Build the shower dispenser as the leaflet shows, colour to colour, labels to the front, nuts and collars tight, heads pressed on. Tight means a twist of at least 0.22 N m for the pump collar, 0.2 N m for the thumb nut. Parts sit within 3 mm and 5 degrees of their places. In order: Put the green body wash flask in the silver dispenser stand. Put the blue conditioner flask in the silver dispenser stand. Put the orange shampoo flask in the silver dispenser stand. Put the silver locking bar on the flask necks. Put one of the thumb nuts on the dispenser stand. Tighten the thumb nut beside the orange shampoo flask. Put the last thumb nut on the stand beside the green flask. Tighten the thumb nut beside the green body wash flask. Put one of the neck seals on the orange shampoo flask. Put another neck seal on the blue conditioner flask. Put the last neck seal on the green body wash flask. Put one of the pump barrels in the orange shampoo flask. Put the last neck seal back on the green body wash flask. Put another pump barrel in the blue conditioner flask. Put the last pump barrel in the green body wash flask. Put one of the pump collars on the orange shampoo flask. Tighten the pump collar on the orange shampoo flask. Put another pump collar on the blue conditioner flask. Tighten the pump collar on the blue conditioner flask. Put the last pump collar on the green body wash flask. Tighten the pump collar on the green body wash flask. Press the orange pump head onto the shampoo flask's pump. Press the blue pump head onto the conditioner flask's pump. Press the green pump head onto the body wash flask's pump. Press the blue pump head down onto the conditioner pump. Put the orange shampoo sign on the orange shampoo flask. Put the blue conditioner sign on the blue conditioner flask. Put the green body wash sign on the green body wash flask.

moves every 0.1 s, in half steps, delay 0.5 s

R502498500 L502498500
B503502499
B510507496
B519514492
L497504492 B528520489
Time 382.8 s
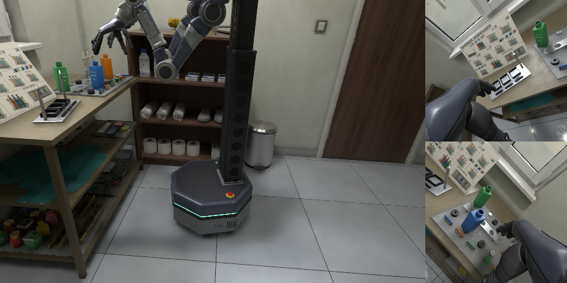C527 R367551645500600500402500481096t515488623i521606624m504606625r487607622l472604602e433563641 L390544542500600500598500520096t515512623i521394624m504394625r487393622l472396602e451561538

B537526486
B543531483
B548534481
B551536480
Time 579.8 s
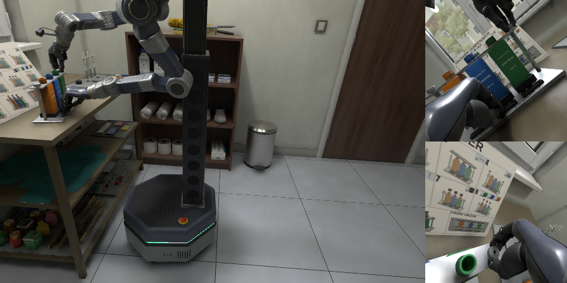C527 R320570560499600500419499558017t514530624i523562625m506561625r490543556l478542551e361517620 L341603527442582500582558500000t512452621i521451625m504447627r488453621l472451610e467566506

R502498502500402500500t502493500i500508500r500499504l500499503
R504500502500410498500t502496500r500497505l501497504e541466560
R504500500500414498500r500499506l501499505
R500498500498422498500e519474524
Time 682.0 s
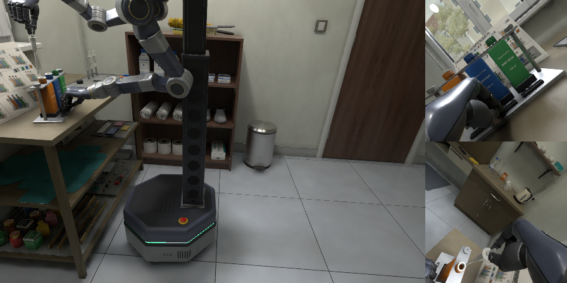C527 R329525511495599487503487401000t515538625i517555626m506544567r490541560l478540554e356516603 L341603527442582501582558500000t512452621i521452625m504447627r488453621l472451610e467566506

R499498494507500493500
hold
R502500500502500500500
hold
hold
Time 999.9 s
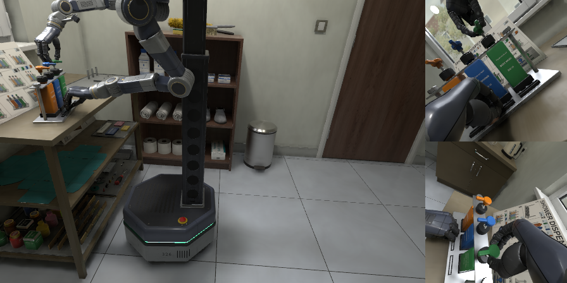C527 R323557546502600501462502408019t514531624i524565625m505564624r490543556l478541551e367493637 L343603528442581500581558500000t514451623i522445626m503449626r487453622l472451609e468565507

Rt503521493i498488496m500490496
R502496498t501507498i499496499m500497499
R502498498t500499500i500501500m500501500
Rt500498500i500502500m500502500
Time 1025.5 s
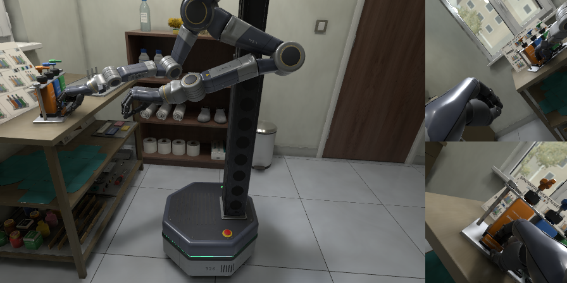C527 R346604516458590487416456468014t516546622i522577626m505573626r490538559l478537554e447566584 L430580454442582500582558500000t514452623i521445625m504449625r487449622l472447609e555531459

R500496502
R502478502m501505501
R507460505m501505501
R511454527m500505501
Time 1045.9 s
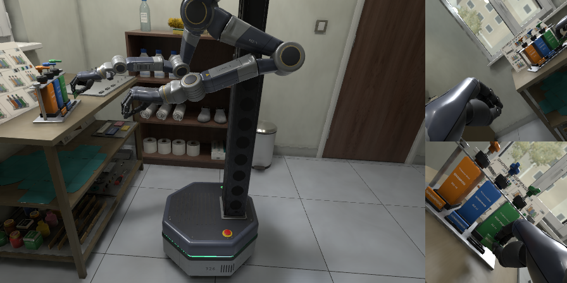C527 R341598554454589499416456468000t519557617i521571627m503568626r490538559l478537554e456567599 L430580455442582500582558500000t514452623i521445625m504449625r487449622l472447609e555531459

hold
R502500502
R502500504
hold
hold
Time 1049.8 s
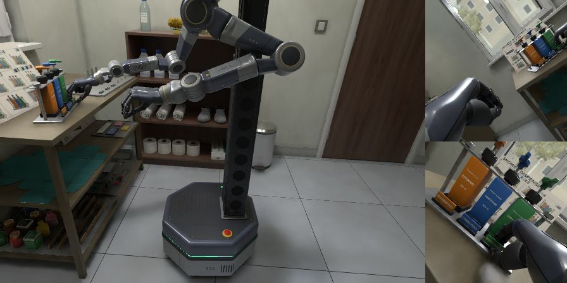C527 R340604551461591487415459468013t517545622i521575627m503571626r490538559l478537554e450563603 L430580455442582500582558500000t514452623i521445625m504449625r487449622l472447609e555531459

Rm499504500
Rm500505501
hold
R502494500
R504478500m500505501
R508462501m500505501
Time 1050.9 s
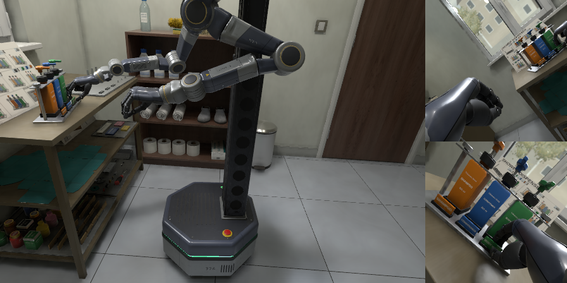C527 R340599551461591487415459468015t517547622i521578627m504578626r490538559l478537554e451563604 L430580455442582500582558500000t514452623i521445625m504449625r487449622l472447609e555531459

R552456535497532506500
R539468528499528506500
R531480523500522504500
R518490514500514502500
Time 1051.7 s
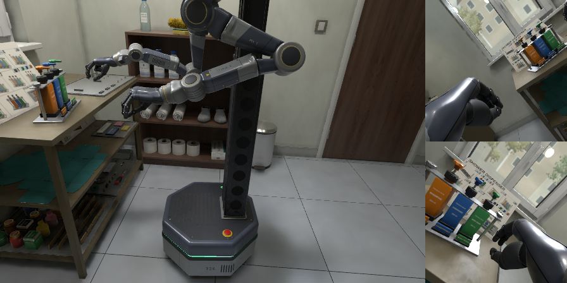C527 R360579566452588499413452498015t517547622i521578627m504577625r490538559l478537554e477575591 L431580454442582500582558500000t514452623i521445625m504449625r487449622l472447609e555531459

hold
R500500498
hold
R502500500
hold
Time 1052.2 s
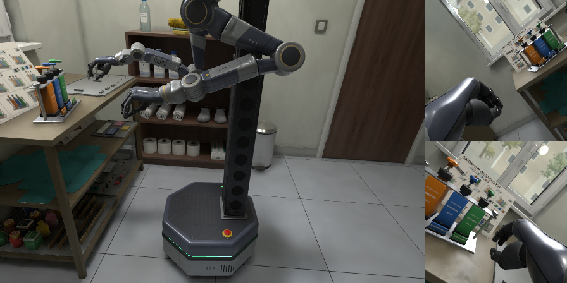C527 R361579566451587500413451500015t517547622i521578627m504577625r490538559l478537554e478575590 L430580455442582500582558500000t514452623i521445625m504449625r487449622l472447609e555531459

hold
hold
hold
hold
hold
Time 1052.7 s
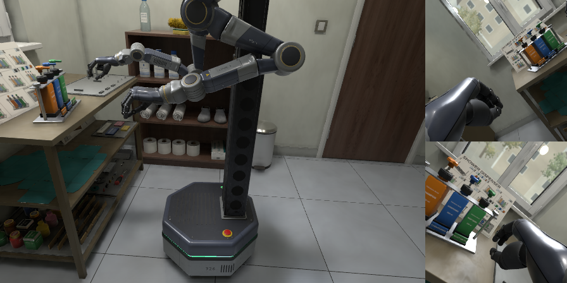C527 R361579566451587500413451500015t517547622i521578627m504577625r490538559l478537554e478575590 L430580455442582500582558500000t514452623i521445625m504449625r487449622l472447609e555531459

hold
hold
hold
hold
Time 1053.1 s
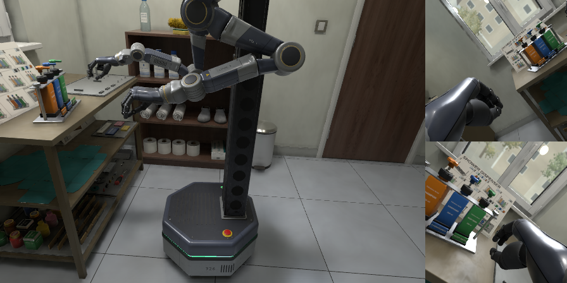C527 R361579566451587500413451500015t517547622i521578627m504577625r490538559l478537554e478575590 L430580455442582500582558500000t514452623i521445625m504449625r487449622l472447609e555531459

hold
hold
hold
hold
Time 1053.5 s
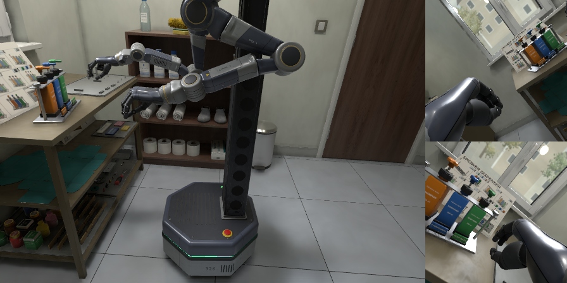C527 R361579566451587500413451500015t517547622i521578627m504577625r490538559l478537554e478575590 L430580455442582500582558500000t514452623i521445625m504449625r487449622l472447609e555531459

done
